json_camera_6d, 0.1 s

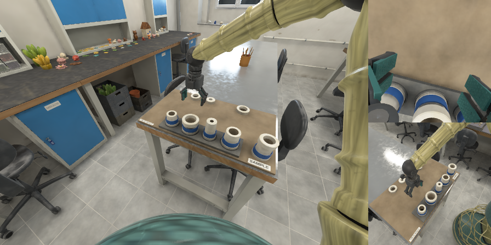R 53 -125 751, 1 73 68, 88 31 -34, 103. Base. Camera 1401, 0 -74 -67
{"arm": {"position": [0.053, -0.125, 0.751], "rotation": [0.466, -0.605, 0.646, 0.885, 0.314, -0.345], "gripper": 0.103}, "base": [0.000, 0.000, 0.000]}

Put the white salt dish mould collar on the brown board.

{"arm": {"position": [0.045, -0.091, 0.711], "rotation": [0.466, -0.597, 0.652, 0.885, 0.311, -0.347], "gripper": 0.103}, "base": [0.000, 0.000, 0.000]}
